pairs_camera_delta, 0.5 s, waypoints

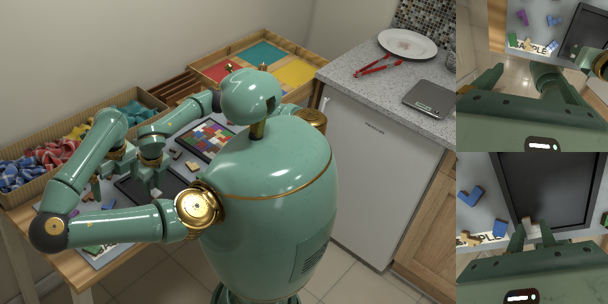R -237 115 1566, -8 74 67, 64 -47 61, 31. L -299 89 1334, -9 74 67, 67 -45 59, 110. Base. Camera 1215, 9 -74 -67

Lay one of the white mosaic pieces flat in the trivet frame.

R: position x=-8 y=+23 z=-1 rotation rx=-0.3 ry=+2.2 rz=+2.0 grip=-3 | L: position x=+0 y=+0 z=+0 rotation rx=+0.1 ry=+0.0 rz=+0.0 | base forward=+0 left=+0 turn_left=+0.0
